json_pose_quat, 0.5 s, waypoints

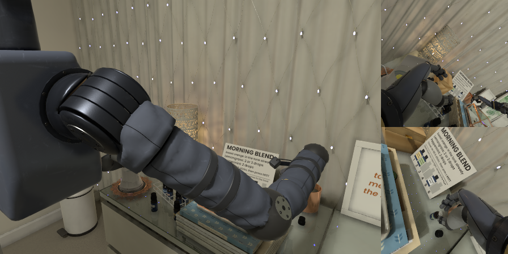R 627 -387 82, 0 0 -100, 81 59 0, 19, tips 15 30 124, 24 64 125, 6 64 125, -10 40 66, -21 39 59. L 415 106 179, 44 -90 -5, -90 -44 -1, 50, tips 15 -15 125, 24 -79 126, 6 -79 126, -10 -40 66, -21 -39 60. Base. Camera -145 -527 545, 78 55 -28, 57 -82 -1
{"right": {"position": [0.627, -0.387, 0.082], "rotation": [0.003, 0.455, 0.891, -0.001], "gripper": 0.019, "thumb": [0.015, 0.030, 0.124], "index": [0.024, 0.064, 0.125], "middle": [0.006, 0.064, 0.125], "ring": [-0.010, 0.040, 0.066], "little": [-0.021, 0.039, 0.059]}, "left": {"position": [0.415, 0.106, 0.179], "rotation": [0.364, 0.613, -0.386, 0.586], "gripper": 0.050, "thumb": [0.015, -0.015, 0.125], "index": [0.024, -0.079, 0.126], "middle": [0.006, -0.079, 0.126], "ring": [-0.010, -0.040, 0.066], "little": [-0.021, -0.039, 0.060]}, "base": [0.000, 0.000, 0.000]}

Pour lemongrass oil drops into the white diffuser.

{"right": {"position": [0.627, -0.389, 0.060], "rotation": [0.004, 0.455, 0.891, -0.001], "gripper": 0.007, "thumb": [0.015, 0.037, 0.125], "index": [0.023, 0.055, 0.126], "middle": [0.006, 0.056, 0.126], "little": [-0.021, 0.040, 0.059]}, "left": {"middle": [0.006, -0.079, 0.125], "ring": [-0.010, -0.040, 0.065]}}
